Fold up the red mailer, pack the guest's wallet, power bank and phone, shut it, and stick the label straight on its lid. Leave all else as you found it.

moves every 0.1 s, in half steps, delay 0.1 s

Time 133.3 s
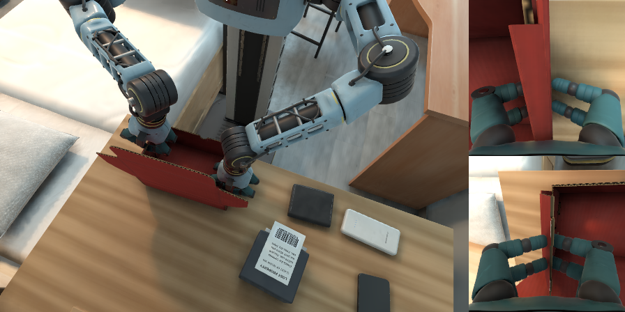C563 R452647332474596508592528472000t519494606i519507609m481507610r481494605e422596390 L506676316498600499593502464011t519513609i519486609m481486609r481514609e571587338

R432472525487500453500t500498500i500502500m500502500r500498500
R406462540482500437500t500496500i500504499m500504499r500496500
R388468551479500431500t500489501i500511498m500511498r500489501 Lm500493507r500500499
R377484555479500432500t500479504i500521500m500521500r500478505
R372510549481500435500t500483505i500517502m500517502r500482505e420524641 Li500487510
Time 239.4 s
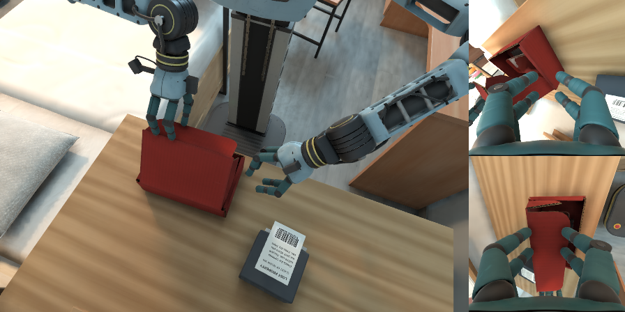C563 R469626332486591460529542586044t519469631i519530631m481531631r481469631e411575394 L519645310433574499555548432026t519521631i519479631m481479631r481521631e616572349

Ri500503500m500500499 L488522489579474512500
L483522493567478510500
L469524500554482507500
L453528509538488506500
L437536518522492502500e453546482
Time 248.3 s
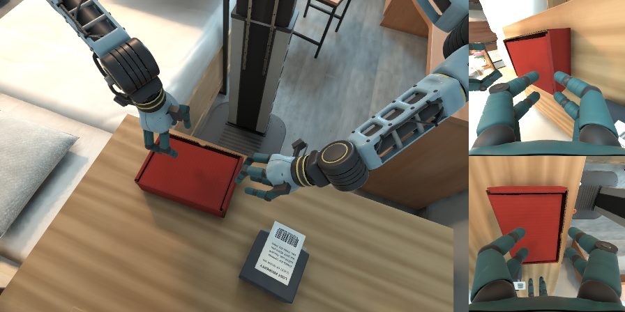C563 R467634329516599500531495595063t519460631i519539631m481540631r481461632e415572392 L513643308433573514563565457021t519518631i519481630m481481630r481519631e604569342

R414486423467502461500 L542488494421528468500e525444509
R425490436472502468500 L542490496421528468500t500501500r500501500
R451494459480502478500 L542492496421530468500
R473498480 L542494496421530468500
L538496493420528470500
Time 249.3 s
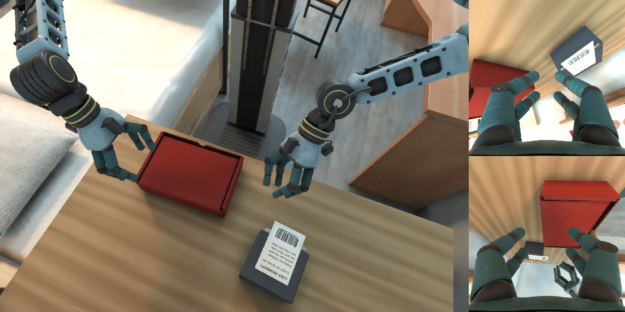C563 R451631313542588479532507594063t519460631i519540631m481540631r481460631e410576399 L531642301462574445540459418022t519519631i519481631m481481631r481519631e615562349

L534524474419526467500
L532528474419528467500
L532530474417528467500
L532528474418528469500
L529526477426526473500
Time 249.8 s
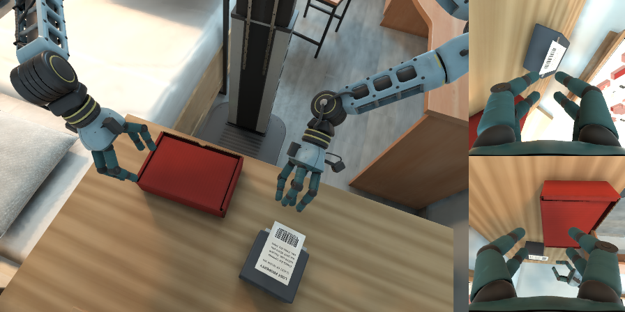C563 R451631313542588479532507594063t519460631i519540631m481540631r481460631e410576399 L537645294462543418512415449022t519519631i519481631m481481631r481519631e614571350

L524522480438522475500
L517516489458514483500
L509508496
hold
R499498504
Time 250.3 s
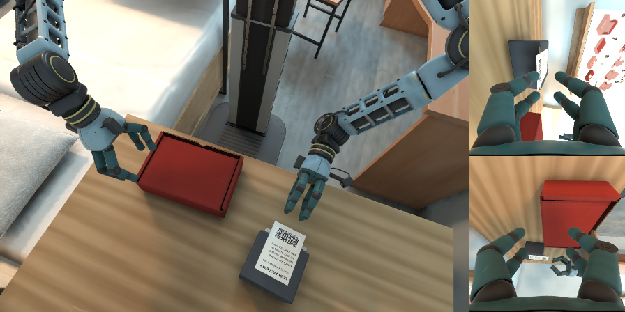C563 R451631313542588479532507594063t519460631i519540631m481540631r481460631e410576399 L541649290455517412493401485022t519519631i519481631m481481631r481519631e611578349

hold
hold
L496510497496500501500
L493522493493500503500
L491532486491500504500
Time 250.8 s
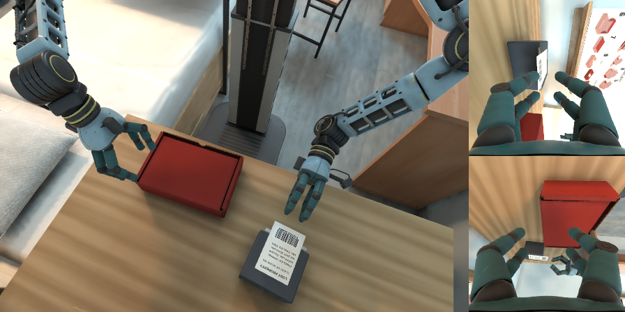C563 R451631313542588479532507594063t519460631i519540631m481540631r481460631e410576399 L541649290454515412493401487022t519519631i519481631m481481631r481519631e610579349

L488534479491500504500
L484524470493500505500
L482514466
L482504468
L485500473
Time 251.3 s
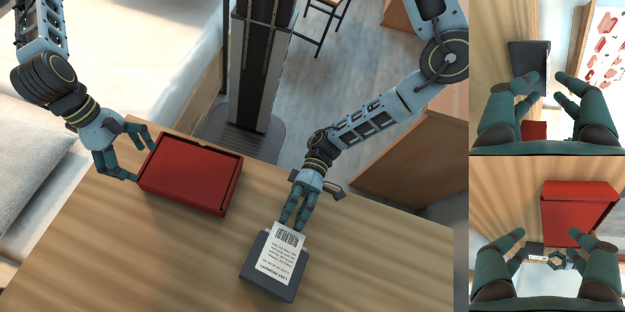C563 R451631313542588479532507594063t519460631i519540631m481540631r481460631e410576399 L539655284454509412496400492022t519519631i519481631m481481631r481519631e603585348

L491498482
hold
hold
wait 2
Lt500495500i500506500m500506500r500495500
hold
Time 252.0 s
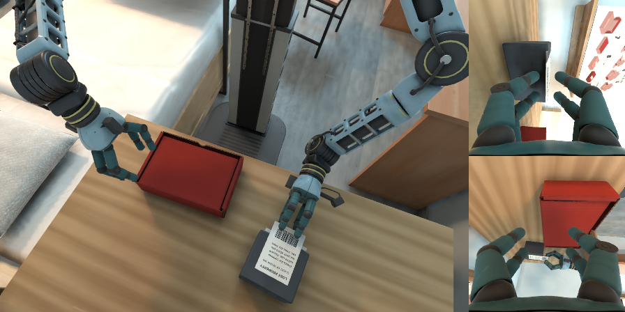C563 R451631313542588479532507594063t519460631i519540631m481540631r481460631e410576399 L537655281454509412496400492022t519519631i519481631m481481631r481519631e601586347

Lt500495500i500506500r500495500
Lt500494500i500506500m500506500r500495500
Lt500495500i500506500m500506500r500495500
Lt500494500i500506500m500506500r500495500
Lt500494500i500506500m500506500r500495500
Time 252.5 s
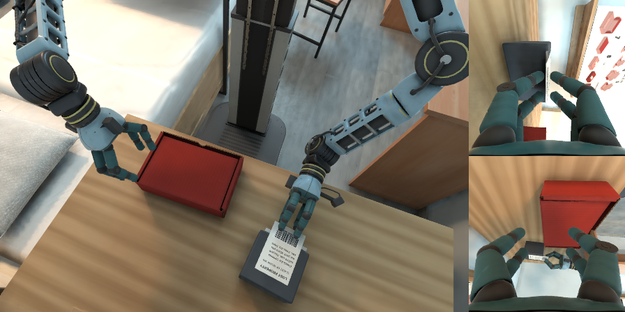C563 R451631313542588479532507594063t519460631i519540631m481540631r481460631e410576399 L537655281454509412496400492006t519511631i519489631m481489631r481512631e601586347

Lt500494500i500505500m500505500r500495500
Lr500495500
Lt500495497i500509496m500508496r500493497
Lt500486492i500522487m500521488r500481489
Lt500479486i500533476m500531477r500470479
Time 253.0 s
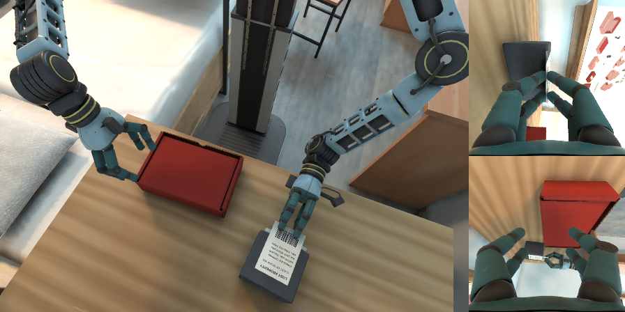C563 R451631313542588479532507594063t519460631i519540631m481540631r481460631e410576399 L537655281454509412496400492000t519506632i519493632m481494632r481507632e601586347

Lt500477485i500534474m500533475r500469477
Lt500478486i500533475m500532476
Li500532476
Lr500470479
L501498504
L502492509
L505484513502500498500
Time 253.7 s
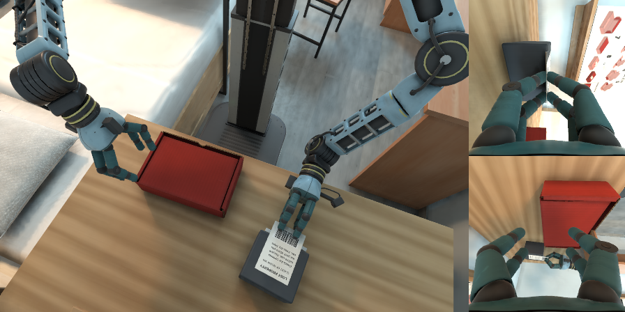C563 R451631313542588479532507594063t519460631i519540631m481540631r481460631e410576399 L537655281454509412496400492000t519505630i519495631m481496631r481506630e601586347

L506470520505500497500
L508456520507500495500
L508442522509500494500
L509432524512500492500
L506420530514500493500
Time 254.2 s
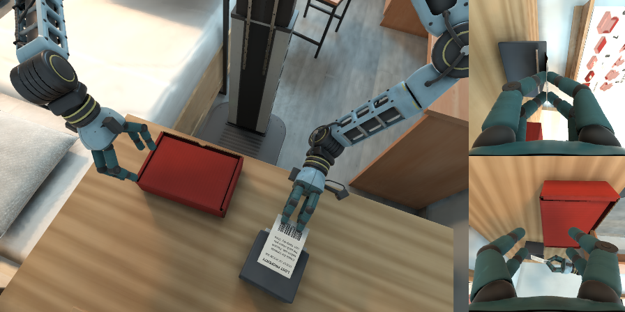C563 R451631313542588479532507594063t519460631i519540631m481540631r481460631e410576399 L538649284455514412493401488000t519505630i519495631m481496631r481506630e607581348

L496416538516500493500
L465432554511498494500e520466504
L429456569507496497500
L403482574502496498500
L391496576500494500500
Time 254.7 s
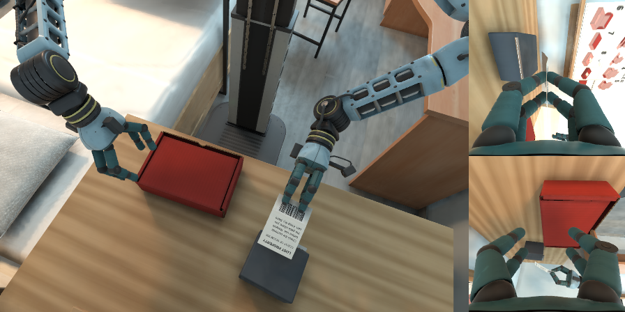C563 R451631313542588479532507594063t519460631i519540631m481540631r481460631e410576399 L535635292457524413489403479000t519505630i519495631m481496631r481506630e614572350

L387502575500494500500
L386502577500494500500e395554464
L390502578500494500500e391554472
L394502579500494500500e389554482
L397500577500494500500t500480487i500533475e387554491
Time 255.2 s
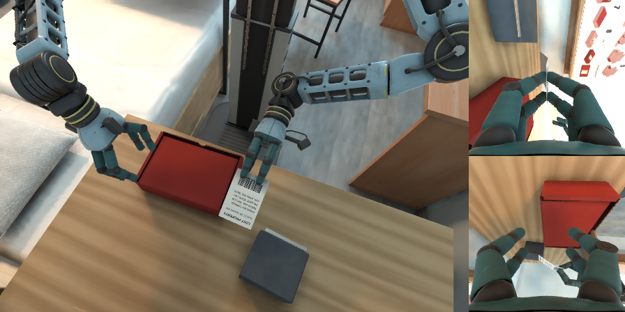C563 R451631313542588479532507594063t519460631i519540631m481540631r481460631e410576399 L513635307461524411490403478000t519505630i519495631m481496631r481506630e597582343

L397498577500494500500
L396496579500492500500
L396498581500492500500
L399500577502492500500
L404504570504494499500
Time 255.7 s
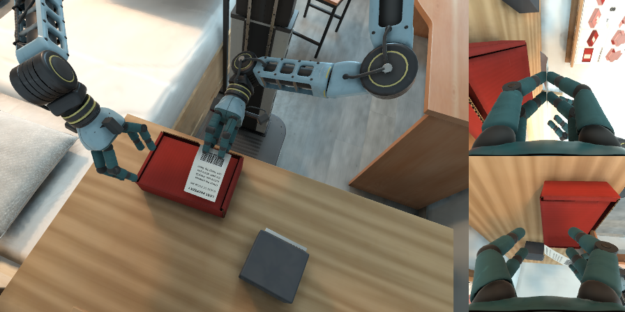C563 R451631313542588479532507594063t519460631i519540631m481540631r481460631e410576399 L492635322465524409491403478000t519505630i519495631m481496631r481506630e573593343

L427514548509496498500
L450522525513498497500
L476520509
hold
hold
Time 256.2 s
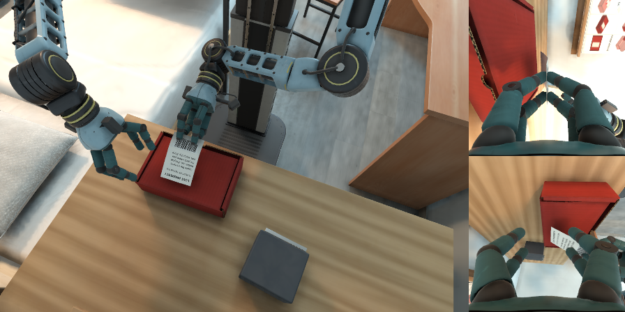C563 R451631313542588479532507594063t519460631i519540631m481540631r481460631e410576399 L477639331469529410490404472000t519505630i519495631m481496631r481506630e559599349

hold
L502500502
hold
R509502498 L500504498502500498500t500480488i500533474
R522508494 L498508491507502497500
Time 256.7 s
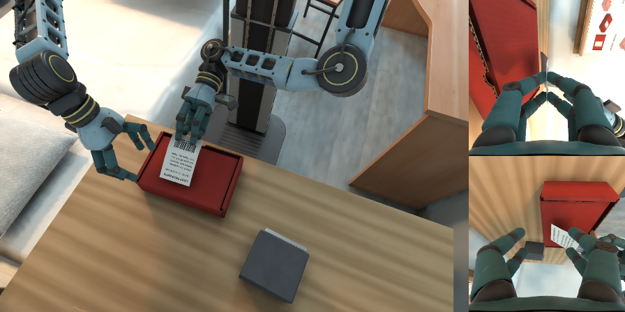C563 R451631313542588479532507594063t519460631i519540631m481540631r481460631e410576399 L477639331469530410490405471000t519505630i519495631m481496631r481506630e558599349

R537514489 L495516487513504497500
R550518486 L493522484520504494500
R558520483e530504471 L497524487526504491500
R563522482 L499526496535502487500
R562526484 L504524503542502484500e509486487
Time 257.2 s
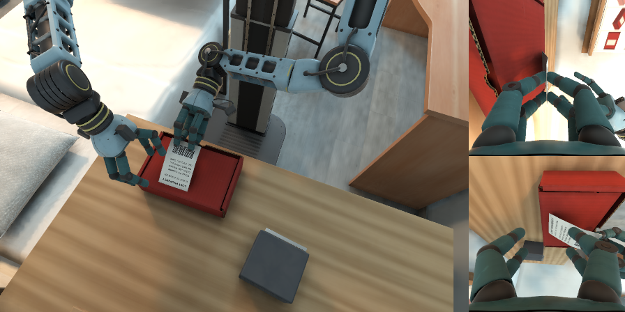C563 R458634311542588479532507594063t519460631i519540631m481540631r481460631e414578396 L475643328469540414486408463000t519505630i519495631m481496631r481506630e559599348

R560534488 L505524505546500483500
R553540492 L503520507544500484500
R542540494 L501516506539500488500
R529530498 L499510504531500490500
R516518499 L499506504
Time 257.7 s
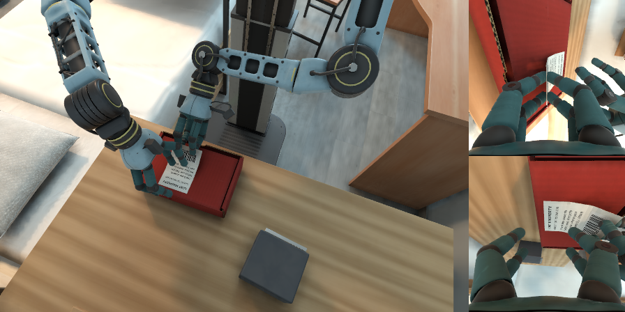C563 R469641308542588479532507595063t519460631i519540631m481540631r481460631e421580391 L476649329474566430477425438000t519505630i519495631m481496631r481506630e561597347

hold
Lt500480489m500532476
L501498504
hold
R502500502
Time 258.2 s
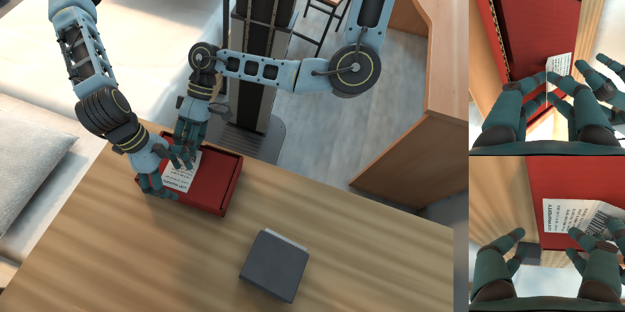C563 R471644307542588479532507594063t519460631i519540631m481540631r481460631e422582390 L476650329476572435475431432000t519505630i519495631m481496631r481506630e561596346

R503510505
R502520509
R502524509
R501522506
R503518505
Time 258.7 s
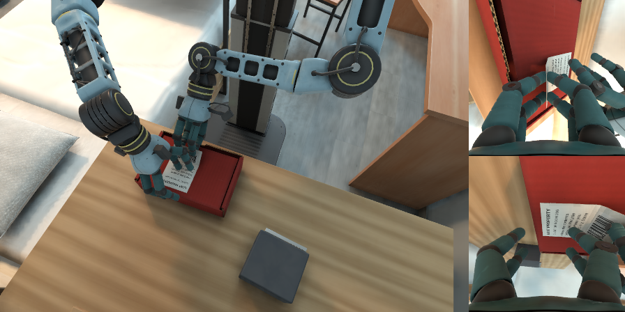C563 R471647308542588479532507594063t519460631i519540631m481540631r481460631e422583390 L476650329476572435475431432000t519505630i519495631m481496631r481506630e561596346

R504516503
R504510503
R501510504
hold
hold
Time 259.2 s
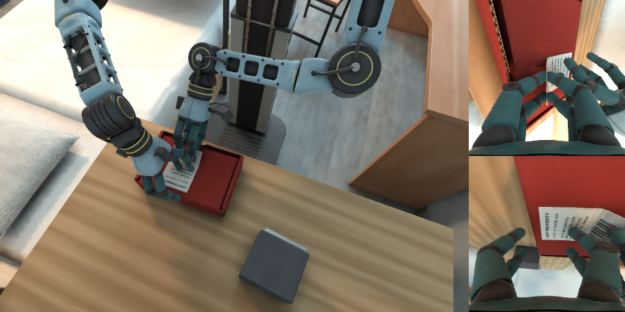C563 R471649308543588480532506594063t519460631i519540631m481540631r481460631e423584390 L476650329476572435475431432000t519505630i519495631m481496631r481506630e561596346

hold
L502500500
hold
Ri500502501
hold
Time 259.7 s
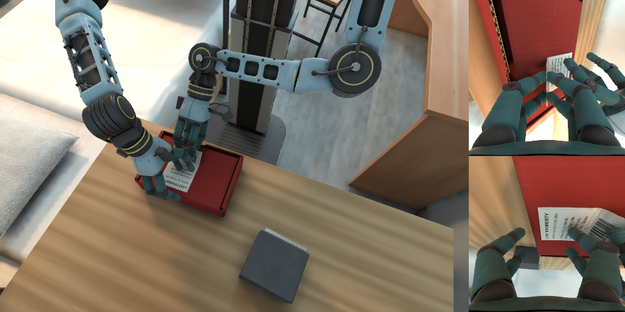C563 R471649308543588480532506594063t519460631i519539631m481540631r481460631e424584390 L476650329476572435475431432000t519505630i519495631m481496631r481506630e561596346

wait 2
Lt499481489i500534473m500532475
Ri500503501
hold
Lt500485493i500527482m500526483r500476485
Lt500495498i500510495m500509495r500491496
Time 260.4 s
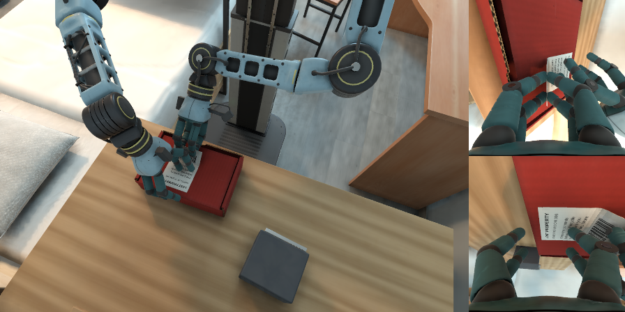C563 R471649308543588480532506594063t519460631i519539631m481540631r481460631e424584390 L476650329476572435475431432000t518505630i519495631m481496630r481506630e561596346

L500496502t500501500i500499500m500499500r500501500
Ri500504501 Lt500503500i500497500m500497500r500503500
R502506502 L500496502t500505500i500495500m500496500r500505500
Lt500507500i500492499m500493499r500507500
Lt500505500i500493499m500494500r500505500
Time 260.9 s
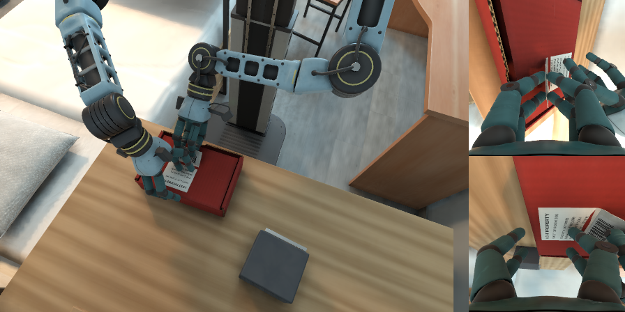C563 R471649308542588480532506594063t519460631i519539631m481540631r481460631e424584390 L476650329476572435475431432000t518508630i519492631m481492631r481509631e561596346

Li500494499
hold
hold
L503496505i500500499
R502506502498500502500 L504492511t500500501i500501499
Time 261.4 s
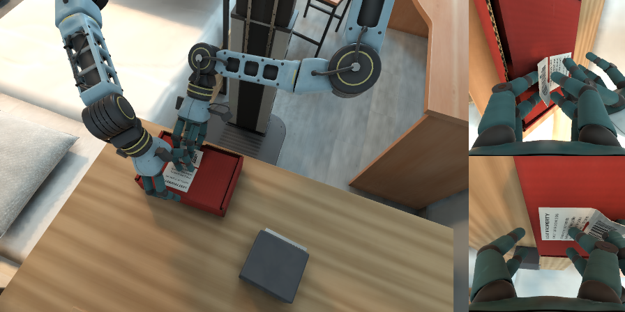C563 R471649308542588480532506595063t519460631i519540631m481540631r481460631e424584390 L476650329476572435475431432014t518513630i519483631m481486631r481514631e561596346

L506484520i500502499
L513472535498500500500
L519460549494498501500i500503499
Ri500495501 L525448568489498504500i500505499
Ri500489501 L530440584482496507500i500507498
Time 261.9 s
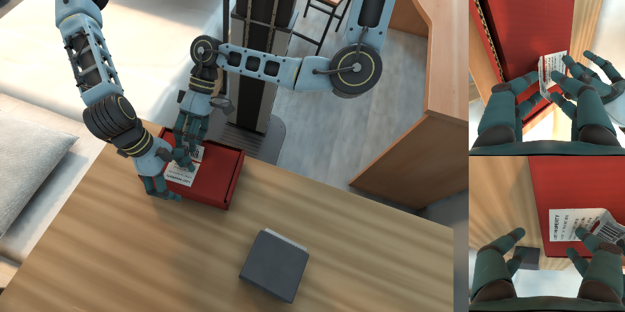C563 R471649308542589480532506595075t519460631i519552631m481540631r481460631e424584390 L477647333475571434475430433016t518513631i519481632m481486631r481514631e561596346

Ri500489501 L532444584482496507500i500507499
Ri500486501 L532452576483496505500i500506498
Ri500484501 L524466554i500506498
Ri500489500 Li500502499
Ri500489500 Li500498500
